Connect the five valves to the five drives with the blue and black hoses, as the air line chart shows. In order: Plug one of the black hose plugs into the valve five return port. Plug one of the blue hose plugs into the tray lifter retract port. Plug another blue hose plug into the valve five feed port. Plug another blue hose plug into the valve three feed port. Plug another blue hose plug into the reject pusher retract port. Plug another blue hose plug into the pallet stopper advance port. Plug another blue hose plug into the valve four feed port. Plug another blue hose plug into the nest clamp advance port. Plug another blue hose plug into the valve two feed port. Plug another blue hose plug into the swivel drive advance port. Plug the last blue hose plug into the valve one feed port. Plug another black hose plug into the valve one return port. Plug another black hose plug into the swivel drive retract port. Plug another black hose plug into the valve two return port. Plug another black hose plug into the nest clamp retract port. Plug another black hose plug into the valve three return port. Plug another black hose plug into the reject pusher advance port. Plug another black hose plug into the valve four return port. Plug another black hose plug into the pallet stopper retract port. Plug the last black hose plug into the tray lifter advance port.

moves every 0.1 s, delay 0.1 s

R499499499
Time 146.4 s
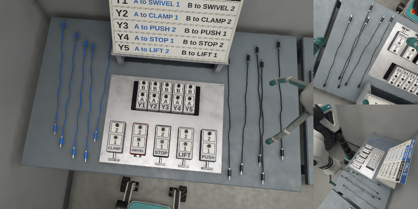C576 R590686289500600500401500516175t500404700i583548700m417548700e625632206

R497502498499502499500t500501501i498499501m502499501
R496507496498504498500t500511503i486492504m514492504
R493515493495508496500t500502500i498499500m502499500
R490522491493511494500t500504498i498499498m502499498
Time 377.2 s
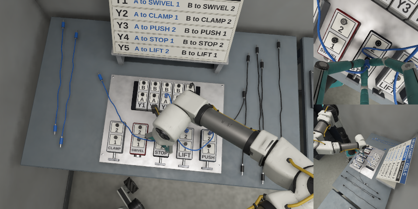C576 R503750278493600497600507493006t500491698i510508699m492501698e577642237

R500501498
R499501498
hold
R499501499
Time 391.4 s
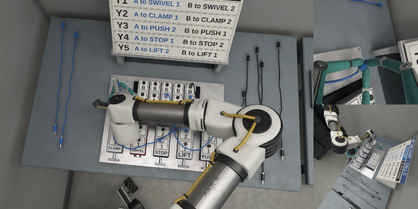C576 R464745330480569569572462558008t500488699i506504698m489507699e555649269

R535498480501502501500
R534506485501502501500
R528510490
R523510495500501500500m503495499
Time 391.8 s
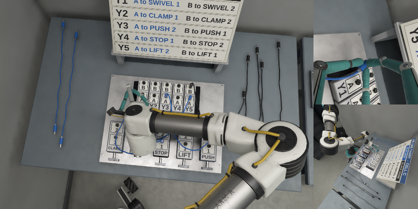C576 R476744324481568570574463556008t500488699i506504698m489507699e564645259

R519509496500501500500
R517508498
R515508498500501500500
R510506498
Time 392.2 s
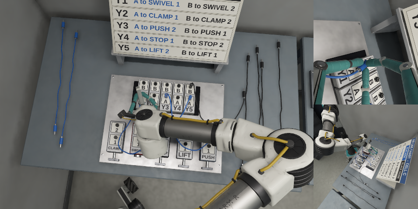C576 R483748322481568570575463555008t500488699i506503697m489506699e566644255

hold
R501500498
hold
R500499498
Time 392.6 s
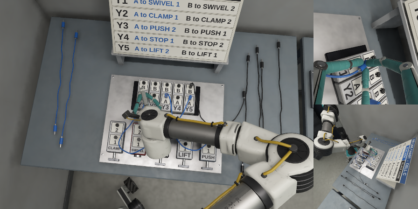C576 R486750322482569570575464555008t500488699i506503697m489506699e568645253

hold
hold
hold
Rm504497498
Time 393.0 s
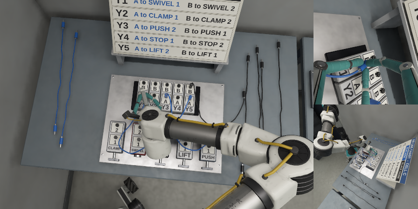C576 R486750322482569570575464555008t500488699i506503697m489506699e569646252

R501499499
R503500500502500500500
R500503499e519552459
R496505498502500501500e518563453
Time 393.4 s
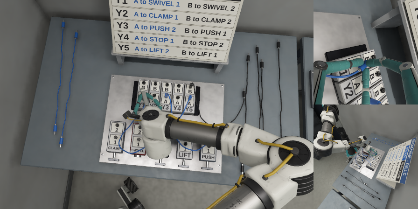C576 R486750322482569571575463555008t500488699i506503697m489507699e569647251

R493508496502500502500e514566454
R489510495e507557464
R489510496
R494505499t500501500m501498500
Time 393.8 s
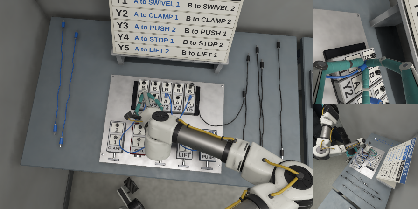C576 R487752322482567572576462553008t500488699i506503697m489506699e574664239

R498504500t500499500m499500500
R500503500499499500500i501500500m499500500
Rt500498500i501500500m498500500
R500502500t500497500i501501500m498501500
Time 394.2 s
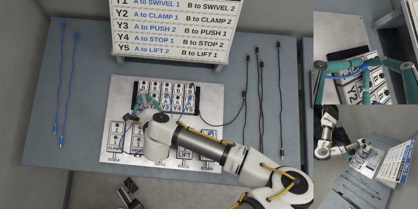C576 R485753322481567572576463554011t500487699i508505698m488508699e574667237

Rt500498500m498501500
Rm499500500
Ri498499499
Ri497498499
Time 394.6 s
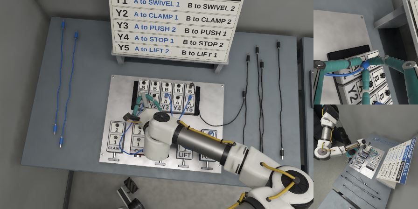C576 R485754322481567572575463555016t500485699i511506698m486508699e574667237

Rm501500500
Ri496498499
R499499499500501500500e499496505
R498499499498505500500e493483523
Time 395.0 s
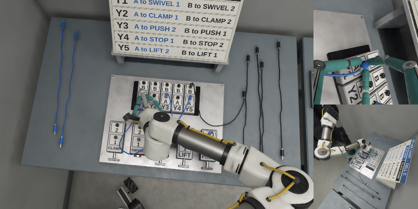C576 R485754322481567572575463555016t500485699i511506698m487508699e574667237

R497500499497508499500i496498499e487474537
R496500500i495497499
R497500500498504499500
Ri495496499
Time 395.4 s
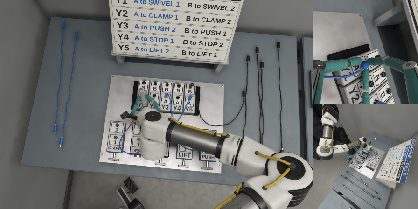C576 R485754322486568571578464551016t500485699i511507698m487508699e571661246

Rt500502500i502501501m502498500
R500501499i499499500m503498499
Rt500505498i494496498m508495497
hold
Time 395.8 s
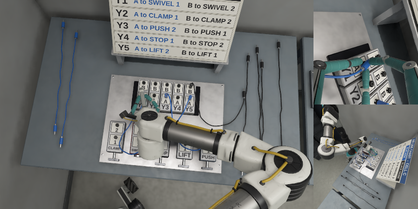C576 R485754322487569571579464550014t500486699i512507698m488507699e570659248

Rt500503499
Rt500504499i490495497m506497498
Ri489494496m507496497
R499499498t500505498i488493496m509495497
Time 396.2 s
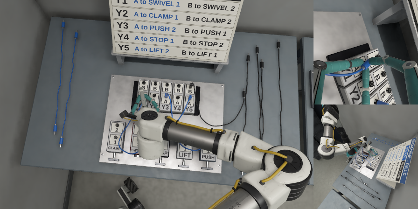C576 R485754322487569571579464550011t500489698i512507698m491506698e570659248

Rt500506498i486493495m510494496
R499497498t500507498i485492495m511494496
R499495498t500508497i484491494m512493495
R500491498t500509497i483491493m514493494
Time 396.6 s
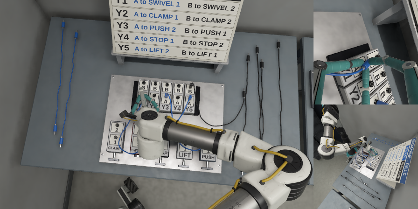C576 R485754322487569571579464550009t500489698i511506698m491505698e570659248

R500488498t500508497i486492494m512494495e504497495
R499486499497502500500t500506498i490495496m510496496
R498483500494504499500e498489506
R497477501489506499500e496485510
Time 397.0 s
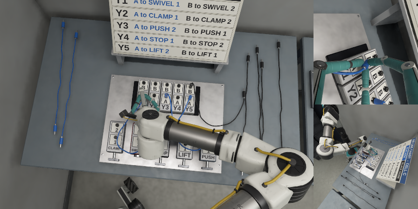C576 R485751322487570570579465550008t500489697i509505698m491504698e571659247

R499472502486508499500i490494496
R505470501484509499500
R512467502483509499500
R520466502483508499500
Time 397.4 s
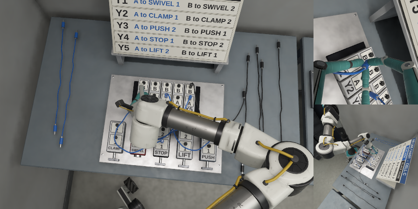C576 R486743322494580560583471548008t500489697i509505698m491505698e569654250

R525466502482508499500
R528467502482509500500
R528469501482508500500t500507497i488494495m512495495
R527475501482507500500t500506498i490495496m510496496
